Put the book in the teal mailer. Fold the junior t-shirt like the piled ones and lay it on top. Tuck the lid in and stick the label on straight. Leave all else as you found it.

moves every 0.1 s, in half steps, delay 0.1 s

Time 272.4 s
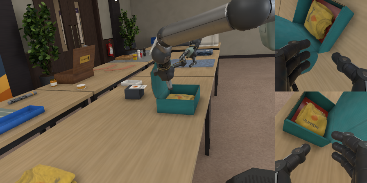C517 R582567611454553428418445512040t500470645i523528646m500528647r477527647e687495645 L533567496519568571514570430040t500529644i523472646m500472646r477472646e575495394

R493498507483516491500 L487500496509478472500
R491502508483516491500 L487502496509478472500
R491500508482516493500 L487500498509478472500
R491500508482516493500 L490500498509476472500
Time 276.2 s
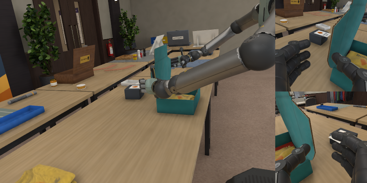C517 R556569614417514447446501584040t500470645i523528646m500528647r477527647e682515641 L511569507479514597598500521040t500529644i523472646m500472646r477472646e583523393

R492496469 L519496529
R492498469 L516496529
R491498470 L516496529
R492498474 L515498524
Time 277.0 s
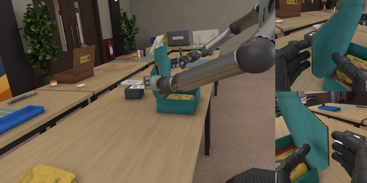C517 R552568605417514447446501584040t500470645i523528646m500528647r477527647e680516641 L516568516479514597598500521040t500529644i523472646m500472646r477472646e583525395

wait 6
Rt500504500i500497500m500496500r500497500 Lt500497500i500503500m500503500r500503500
Rt500506500i500495500m500495500r500495500 Lt500496500i500504500m500504500r500504500
Rm500495500r500495500 Li500504500m500504500r500504500
Rt500506500i500496500m500495500r500495500 Lt500496500i500504500m500504500r500504500
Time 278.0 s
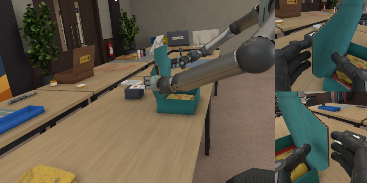C517 R552568605417514447446501584035t500473645i523525646m500525647r477525647e680516641 L516568516479514597598500521036t500527644i523474646m500474646r477474646e583525395

Rt500506500i500496500m500495500r500495500 Lt500496500i500504500m500504500r500504500
Rt500506500i500496500m500495500r500495500 Li500504500m500504500r500504500
Rt500506500i500496500m500495500r500495500 Lt500496500i500504500m500504500r500504500
Rt500506500i500496500m500495500r500495500 Li500504500m500504500r500504500
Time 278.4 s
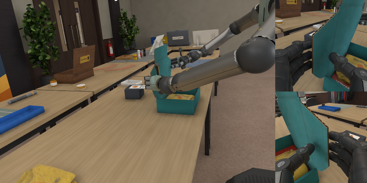C517 R552568605417514447446501584023t500480645i523521646m500520647r477519647e680516641 L516568516479514597598500521027t500523644i523479646m500479646r477479646e583525395

Rt500506500i500496500m500495500r500495500 Lt500496500i500504500m500504500r500504500
Rt500506500i500496500m500495500r500495500 Li500504500m500504500r500504500
Rt500506500i500496500m500495500r500495500 Lt500496500i500504500m500504500r500504500
Rt500503500i500496500m500495500r500495500 Li500504500m500504500r500504500
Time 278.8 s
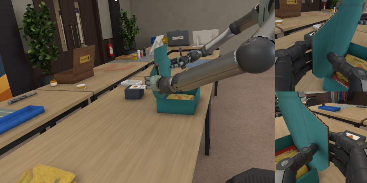C517 R552568605417514447446501584011t500486645i523516646m500514647r477513647e680516641 L516568516479514597598500521019t500520644i523483646m500483646r477484646e583525395

Rt500500499i500496500m500495500r500495500 Lt500496500i500504500m500504500r500504500
Ri500495500m500495500r500500499 L503496500i500504500m500504500r500499500
Ri500495500m500494500r500500499 Lt500496500i500504500m500504500r500499500
Ri500495500 Li500504500m500504500
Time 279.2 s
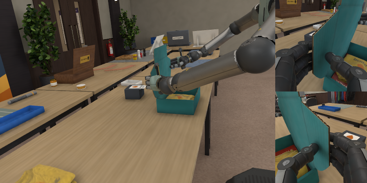C517 R552568605417514447446501584005t500487645i523511646m500509647r477510647e680516641 L516568516479514597598500521010t500516644i523488646m500488646r477486647e583525395

Ri500495500m500499499 Lt500496500i500504500m500505500
Ri500500499m500498499 Lt500496501i500505500m500499500
Rt500505498i500500499m500496498r500498499 Li500505500
Rt500508497i500499499m500494498r500496499 Lt500496500i500501500
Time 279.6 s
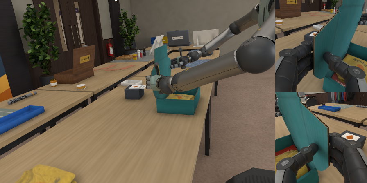C517 R552568605417514447446501584003t500486645i523506646m500507647r477511646e680516641 L516568516479514597598500521004t500512645i523492647m500490647r477485647e583525395

Rt500509497i500498499 Lt500498499i500501499m500503500r500502500
Rm500494498r500496499 Lt500496497i500503498m500506499r500503499
Ri500498499 Lt500493496i500506497m500507498r500504498
Rm500493497 Lm500505498
Li500506498m500505498r500503499
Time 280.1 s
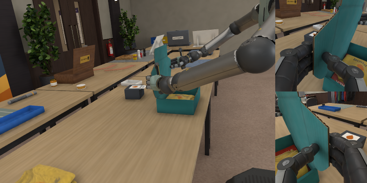C517 R552568605417514447446501584001t500488644i523506645m500506647r477510646e680516641 L516568516479514597598500521001t500510644i523493647m500491647r477487646e583525395

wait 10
R503498500
hold
hold
hold
R506498500500502500500 L504500496500498500500
R509498497500504500500 L507500496500496500500
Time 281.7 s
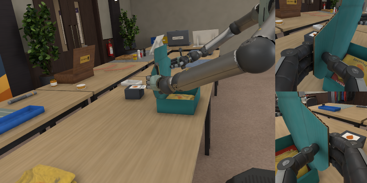C517 R552568605417514447446501584001t500488645i523506645m500506647r477509646e680516641 L516568516479514597598500521001t500510644i523493647m500491647r477488646e583525395

R511498495500506500500 L509500495500494500500
R513498493500508500500 L511500495500492500500
R514498492500508500500 L514500495500492500500
R516496490500508500500 L519500493500492500500
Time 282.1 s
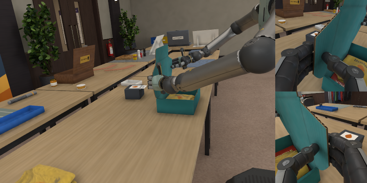C517 R554568604414514451450501587000t500488645i523506645m500506647r477510647e682516641 L518568515475514596597500526000t500510644i523494646m500491647r477488646e584525393

R516496488500510500500i500499500m500494498r500495498 L520500495500490500500
R514496486499510501500 L520502498500488500500
R514498483499512501500 L523500500500488500500
R512498480500512500500 L524500502500490500500
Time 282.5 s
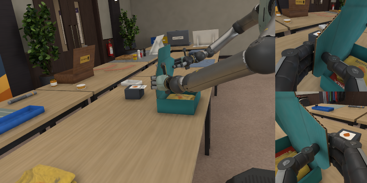C517 R557568603411514457457501590000t500489644i523505645m500507648r477511647e686516641 L521568514467514593594500533000t500509644i523495646m500491647r477487646e587525391

R512498478500512500500t500505498m500493497r500492497 L524498505500490500500
R513496476499510501500e500500500 L525498509501488501500t500496499m500506498r500506498
R512496472499510501500i500498499m500492496r500491496 L525498512501488501500
R508496470500512500500 L527498513501490499500t500498500i500506497m500507497
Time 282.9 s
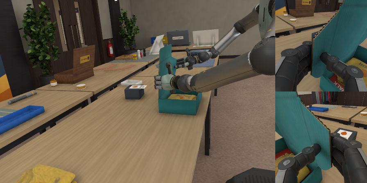C517 R560569600407514466465500594000t500491643i523506646m500507648r477512647e688516641 L525569514459514590591501542000t500507642i523493647m500490647r477486646e589526389

R506498469500512500500 L525496515501490499500
R505496470499510501500 L527494516500488500500
R503498469497510500500t500501500i500496498m500491496 L527496519501488501500e497514511
R502498470497510500500 L524498522501490501500e497518514
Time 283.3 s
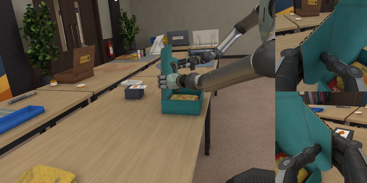C517 R561568596404514475474500597000t500492643i523507646m500508648r477511647e689517641 L529568516451515586587500550000t500506643i523493647m500490647r477486646e591528388

R501498469499510501500 L521498522503490500500t500500501m500508497e498522516
R499500470500510500500 L521498522501490499500e500524517
R498500472500508500500 L519498523500492500500
R498498472497508500500 L518496522500492500500
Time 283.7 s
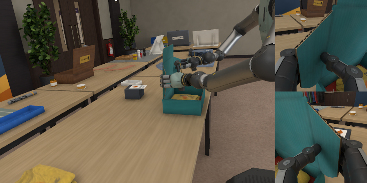C517 R561568593403514483483500598000t500492643i523506645m500508648r477511646e687520640 L532569518444514581582500557000t500507643i523493646m500490647r477486646e591531390

R498498472497508500500 L514496520500492500500
R496500473500506500500 L514496520501494501500
R496500476500504500500 L512498519501494501500t500498499
R498500477499504501500 L512498519
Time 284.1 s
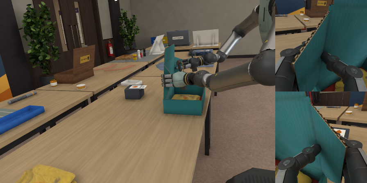C517 R561569590402514489489500599000t500492643i523506645m500508647r477511646e685523639 L533569520439514578579500562000t500508644i523493646m500491647r477487646e592534393

L511496517500498500500
R499498484499500499500
Rt500501500i500495498m500490496
L508496511
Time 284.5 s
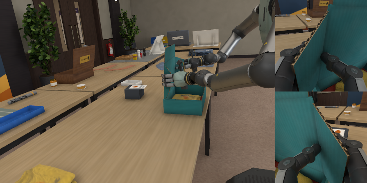C517 R560568589401515492492500600000t500491643i523506645m500508647r477511646e684525638 L533569521437514576577500564000t500508643i523493646m500491647r477487646e592536394

R499500484499498501500
hold
hold
R500498492 L506498506
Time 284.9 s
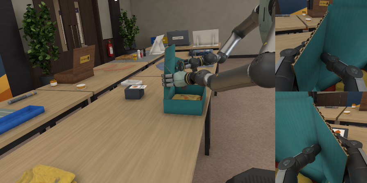C517 R560568589401514492492500600000t500491643i523506645m500508647r477511646e684525638 L533569521437514576577500564000t500507643i523493646m500491647r477487646e592536394

R501498496 L503498503
R499498496500502500500 L501498504500498500500
R497500494500506500500 L500498506500494500500
R496500496499508501500 L498498507501492501500
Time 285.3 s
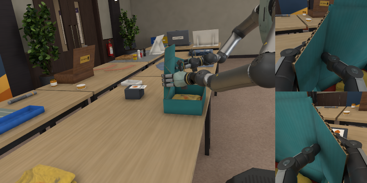C517 R560568589401514493493500600000t500490643i523505645m500507647r477510646e684525638 L533569521436514576576500565000t500508644i523494646m500491647r477488646e592536394

R494500494500508500500 L497498508501492501500
R493500496500510500500 L497498508500490500500
R492500494500510500500 L496498510500488500500
R490500496500512500500 L496498510501488501500
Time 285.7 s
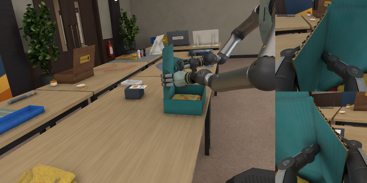C517 R559568590401514499499500600000t500490643i523506646m500506647r477509646e682528637 L532569522431514571572500570000t500509644i523493647m500491647r477489646e592539396

R490500496499512501500 L496498510501486501500
R490500496499514501500i500494497r500495498 L494498511500486500500
R490500496500514500500 L493498510500486500500i500508496r500502499
R492500494500514500500 L493496510501486501500
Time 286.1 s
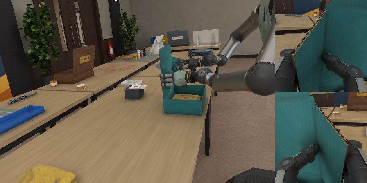C517 R557568590401514508509501600000t500490643i523506646m500506647r477509645e679532634 L530569523425515564565500576000t500508643i523492647m500491647r477489645e593544401

R492500494500516500500e469528480 L493496510501484501500
R489500494500516500500 L493496510501484501500
R489500494500514500500 L493496510500484503500
R490498496499516501500r500497499 L491494511500484503500e499530545
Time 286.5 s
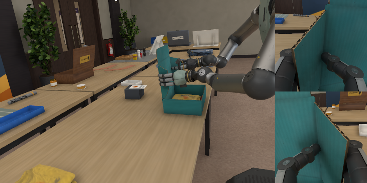C517 R555568591403515519519501598000t500490643i523507646m500507647r477508645e674537631 L528569524419515556557500582000t500509643i523492647m500491647r477489645e594550407

R490498496500516503500 L491494511501484501500e499528548
R489498497501516501500 L493494510501484501500e502528548
R489498497500516500500 L494496508501484501500i500510496
R490498496500514500500 L494496508500484503500
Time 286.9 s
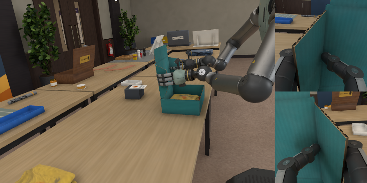C517 R553568591406514530530501595000t500490643i523507646m500507647r477508646e669543626 L526569525413515547547500588000t500509643i523491647m500491647r477489645e594555415

R492498497501514501500 L494496508500484503500
R489498497501514501500 L493496510501486501500
R489498497500514500500 L493494510500486500500
R490498496500514500500e481534460 L496494510499486501500
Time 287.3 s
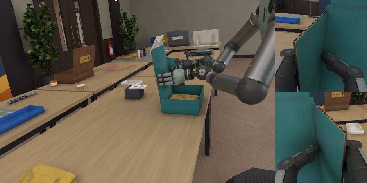C517 R551568591409514539539501592000t500490643i523507646m500506647r477508646e664548620 L524569526408514538538500592000t500508643i523492647m500491647r477489645e596560423

R492498497501512501500e487536457 L497496508500488503500i500511495m500508496r500501500
R493498496501512501500e487530460 L497496508501488501500
R492498497501510501500e487526463 L497496508500488500500
R492498497500510500500e489524466 L497496508499490501500
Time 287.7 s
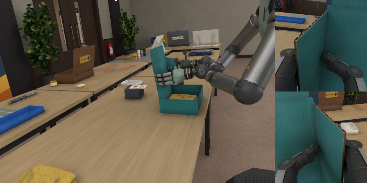C517 R550568592413515547547501588000t500490643i523507646m500507647r477508646e662554613 L523569527406515529530500596000t500508643i523492647m500491647r477489646e597564431

R494498497500508500500e492522469 L496496507500492503500e512512530
Le511510520
hold
hold
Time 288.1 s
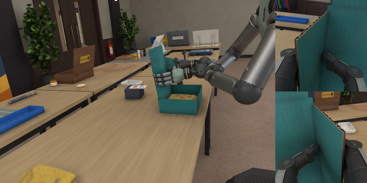C517 R549568592415515550551501586000t500490643i523507646m500506647r477509646e661558608 L522569527404514525526500597000t500508643i523492647m500491647r477489646e599566436

hold
Rt500501500i500496498m500495498r500499499 Lt500499500i500505497m500504498r500501500
Rt500499500i500499500m500499500r500499500 Lt500501500i500500501m500501500r500501500
Ri500501500m500501500r500501500 Li500499500m500499500r500499500
hold
Rt500498500i500501499m500501499r500501499 Lt500502500i500499499m500499499r500498499
Rt500497500i500501499m500501499r500501499 Lt500503500r500498499
Rt500493501i500505500m500505499r500505500 Lt500507501i500495499m500495499r500495500
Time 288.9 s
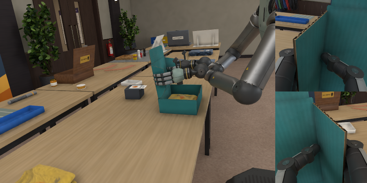C517 R549568592415515550551501586002t500490643i523509646m500509648r477510646e661558608 L522569528404514525525500597002t500508643i523489648m500489647r477487646e599566437

Rt500487502i500512500m500512499r500510501 L501496501500500500500t500514502i500489499m500490500r500491501
Rt500481502i500514501m500516499r500512501 Lt500519502i500485498m500486499r500488501
Rt500478501i500513501m500519498r500512501 Lt500523501i500482498m500483499r500487501
Rt500476499i500511500m500518498r500514500 Lt500524500i500486500m500482499r500487501
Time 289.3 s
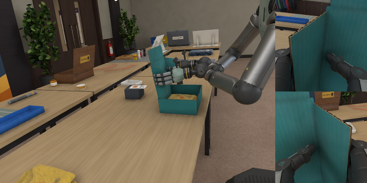C517 R548568592415515550551501586023t500479644i523519646m500520647r477519646e661558608 L522568528404514525526500597021t500519644i523480646m500480646r477479646e599566437

Rt500477498i500510500m500510500r500515499 Lt500523499r500485500
Rt500482498i500508500m500503501r500513499 L501498499t500518499i500497501m500496501r500487500
Ri500506500r500506500 Lt500506500m500501501r500497500
Rt500502501i500501500m500498501r500498501 Lt500497501m500501501r500503500
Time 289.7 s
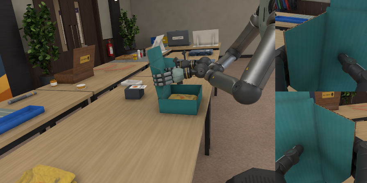C517 R548568592415514550551501586062t500455643i523532647m500535646r477536646e661558608 L522568528404514526526500597062t500543644i523466646m500463646r477462647e599566437

Rt500508502 Lt500489501i500503500m500502500r500507500
Rt500513502i500499500m500501500r500496500 Lt500486500i500505500m500503500r500507500
Rt500503501i500499500m500499500r500500499 Lr500505499
Rt500503500i500497499m500497499r500499499 Lt500491499i500505499m500505499r500506499
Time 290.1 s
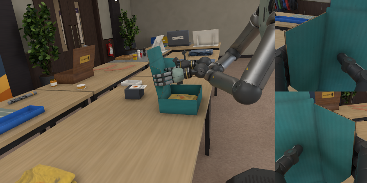C517 R548568592415514550550501586059t500458644i523533647m500534647r477535647e661558608 L522568528404514525526500597054t500537645i523468646m500466647r477466647e599566437

Rt500505499i500495499m500495499r500497499 Lt500501500i500498500m500501500r500499500
Rt500505500r500497500 Lt500503501i500496501
R503500500500496500500t500507500i500494500m500493500r500494500e511502503 L501498499500504500500
R504498501500492500500t500507500i500494500m500493500r500494500e525498515 L501498496500508500500i500497500m500499500
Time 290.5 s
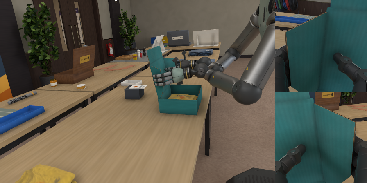C517 R548568592415514550551501586051t500463644i523530646m500531646r477533646e661558608 L522568528404514525526500597047t500533644i523468647m500468646r477467646e599566437

R507498502501488501500t500501501i500504501m500504501r500501501e532492525 L502498493500512500500i500499500
R507496504501486501500i500507501m500507501r500504501 L502498490500516500500i500501499
R507496504500484500500i500508501m500508501 L500496489500516500500i500501500
R508496503500484500500t500499500i500504500m500503500r500502500 L500496489501514501500i500501500
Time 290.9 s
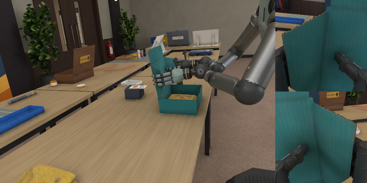C517 R549568593411514543544501590047t500466645i523531647m500531647r477531647e667556613 L522568527407514534534500594050t500534645i523466647m500467646r477466646e597563429

R510498504500484500500i500501500 L502498487501514501500
R511498506500484500500i500499500m500499500 L503500486500516500500
R513498504500484500500 L506498486500516500500
R515498505500484500500m500499500 L507498485500516500500
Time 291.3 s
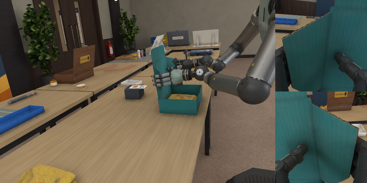C517 R551568594406514532533501595051t500466645i523534647m500534647r477533647e673550621 L522568525411514544544500590050t500534645i523467647m500467646r477466646e596558418

R517498506500484500500 L507500485500516500500
R517498506500486500500 L507500485500516500500
R518498505500486500500 L512498486500514500500
R525496500500486500500 L519496482500512500500
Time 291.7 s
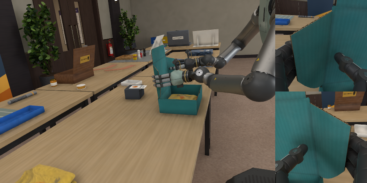C517 R554568595403514522522501598050t500465645i523533647m500533647r477533647e680543627 L524568522417514554554500584050t500534645i523467647m500467646r477466646e595552408

R534496498500488500500 L529496478500512500500
R535496496500492500500 L529496478500510500500e501470463
R528494498500494500500 L524496482500508500500
R517496497500496500500 L513496488r500501500
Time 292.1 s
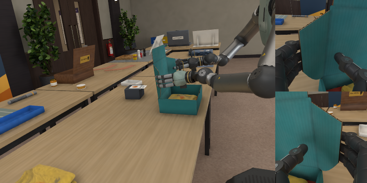C517 R560568594402514514514501599050t500465645i523533647m500533647r477533647e686538632 L529568518421514560561500579050t500534645i523467647m500467646r477466646e595546400

hold
hold
Rr500499500
hold
R503498503500494500500t500504500i500496500m500496500r500496500 L500498497500506500500t500496500i500504500m500503500r500503500
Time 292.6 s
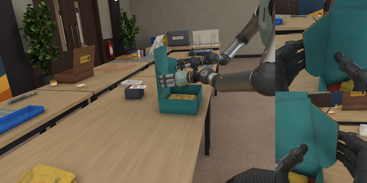C517 R562567594402514512512501599050t500465645i523533647m500533647r477533647e688536632 L530568517423514562562500578050t500534645i523467647m500467646r477467647e596544398

R503498509500484500500t500505500i500495500m500495500r500495500 L494498494500516500500t500495500i500505500m500505500r500505500
R500498514501476501500t500505500i500495500m500495500r500501500 L492500491500524500500t500495500i500505500r500499500
R500500514500474500500t500505500i500494500m500495500r500502500 L492500489500526500500t500494500i500505500m500505500r500498500
R500500514500474500500t500505500i500494500m500494500 L492500489500526500500t500494500i500505500m500505500
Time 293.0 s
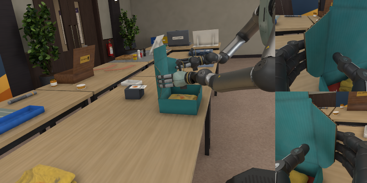C517 R561567596401514502502500600043t500469645i523529647m500529647r477530647e691531635 L529568516429514569570500572043t500531645i523471647m500470646r477469647e594538393

R500498514500474500500t500505500i500494500m500494500 L489500491500526500500t500494500i500505500m500505500
R500500514500474500500t500505500i500494500m500494500 L489500491500526500500t500494500i500505500m500505500
R498500513500474500500t500505500i500494500m500494500 L489498491500526500500t500494500i500505500m500505500
R500500511500480500500t500505500i500494500m500494500 L493498493500520500500t500494500i500505500m500505500
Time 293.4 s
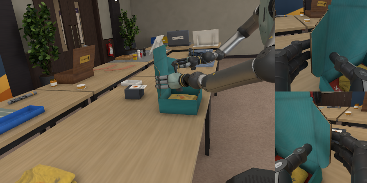C517 R561568598402514483483501599031t500474645i523522647m500523647r477533647e693524638 L527568515444514581582500557030t500524645i523477647m500476646r477467647e593531389

R501498504500490500500t500505500i500494500m500494500 L497498497500510500500t500494500i500505500m500505500
R503498500t500505500i500494500m500494500 Lt500494500i500505500m500505500
Rt500505500i500494500m500494500 Lt500494500i500505500m500505500
Rt500505500i500494500m500494500 Lt500494500i500505500m500505500
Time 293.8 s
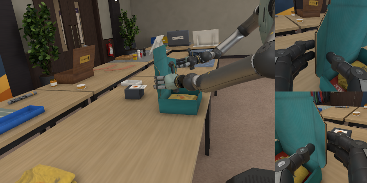C517 R561568600405514474474501596018t500480645i523515647m500516647r477533647e694521639 L526568514451514586587500549018t500517645i523482647m500482646r477467647e592528388

Rt500505500i500494500m500494500 Lt500494500i500505500m500505500
Rt500505500i500493500m500494500 Lt500494500i500505500m500505500
Rt500505500i500493499m500494499 Lt500494500i500506500m500505500
Rt500505500i500498499m500495499 Lt500495500i500506500m500505500
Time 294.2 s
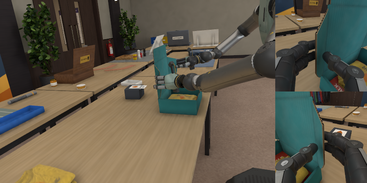C517 R561568600404514474474501597006t500485645i523509648m500509647r477533647e694521639 L526568514451514586587500549006t500511645i523488647m500487647r477467647e592528388

Rt500505500 Li500501500m500505500
Rt500505498i500495499m500497499r500497500 Lt500494497i500504498m500503499r500503500
Rt500515492i500488495m500491496r500491498 Lt500484491i500510495m500508496r500509498
Rt500524485i500483492m500485492r500485496 Lt500474484i500516493m500514493r500515497
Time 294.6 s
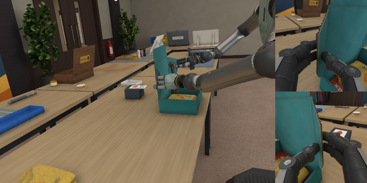C517 R561568600404514474474501597000t500489645i523507647m500507647r477531647e694521639 L526568514451514586587500549000t500507645i523490647m500490647r477468647e592528388

Rt500526483i500482491m500483491r500486496 Lt500473482i500517492m500516492r500514497
Rt500526484i500481491m500482491r500490498 Lt500474483i500518492m500518492r500510498
Rt500525485 Lt500475484i500519491m500519491
Rm500481491r500498500
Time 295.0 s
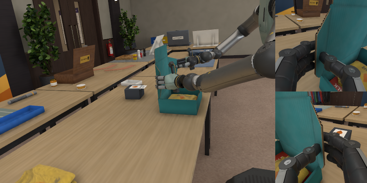C517 R561568600404514474474501597000t500492643i523506647m500506647r477516643e694521639 L526568514451514586587499549000t500504643i523491647m500490647r477483643e592528388

Rt500524486
hold
R501498496501502501500 L506498500499498501500
R503498492501504501500 L510498502499496501500
R504498487501508499500 L513498502500492503500
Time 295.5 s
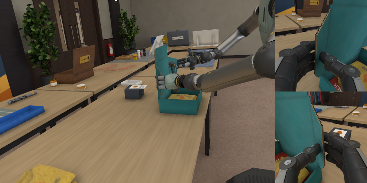C517 R561568599404514475475501597000t500492643i523506647m500506647r477515643e694522639 L526568514450514586586499550000t500504643i523491647m500490647r477485643e592528388

R507496485501510499500 L514498503500490503500
R506496483501510501500 L514498506499490501500
R505496482501512501500e490512496 L515498507499488501500
R503498480501512501500e487514496 L517498509500488503500
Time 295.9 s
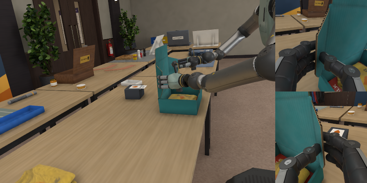C517 R562568597403514483483502598000t500493643i523506647m500507647r477515643e694523638 L528568514444514581582500557000t500504643i523490647m500490647r477485643e593530388

R503496480503512500500 L518496510500488500500
R503496480503512500500 L515496510499488501500t500476486i500520491m500520491
R503496480503512500500 L514496512499488501500
R503496480501510501500 L514498512499490501500
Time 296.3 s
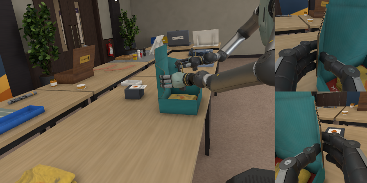C517 R562568594401514492493501600000t500492644i523506647m500507647r477515643e692526637 L530568516436514575576499565000t500504644i523490647m500490647r477485643e594534390

R503496483501508501500i500480490m500480490 L513498510499490501500
R502498487501506499500
L507500504
R500496494
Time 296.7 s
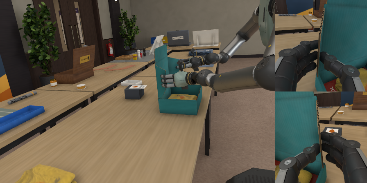C517 R563568593401514499499502600000t500492644i523506647m500506647r477515643e691530636 L532568517431514571572499569000t500504644i523490647m500490647r477485643e595539393

hold
L506498503
R502496490501500501500 L508498506499498501500e494504508
R502498484501504501500 L511498509499496501500
R500498480503508500500 L515498513499492501500
